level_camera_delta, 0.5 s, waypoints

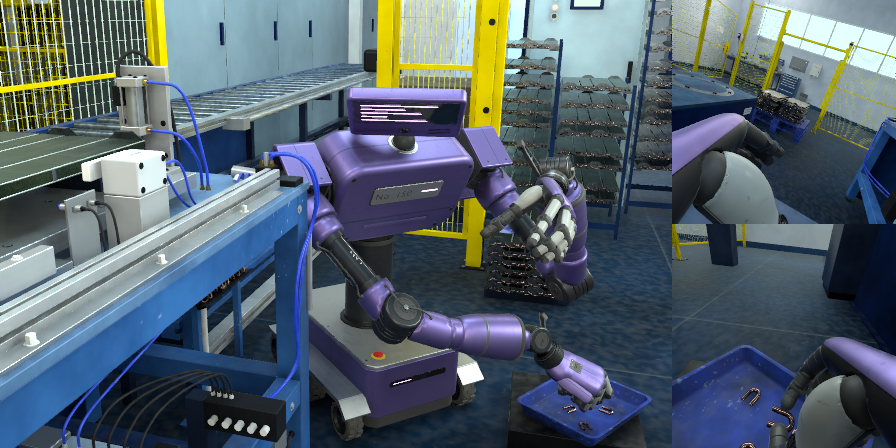R 814 1203 1967, 21 88 43, 88 2 -48, 12, tips 29 55 196, 30 108 197, 11 79 111, -18 75 99, -39 73 90. L 447 539 1644, -75 52 -40, -38 15 91, 168, tips 26 18 216, 37 -182 218, 7 -183 219, -22 -184 213, -49 -181 180. Camera 1356, 0 29 96, 100 0 0

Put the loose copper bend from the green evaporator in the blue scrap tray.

R508537507475483503488t501506498i501495498m500500499r500500500l501500500 L500500500
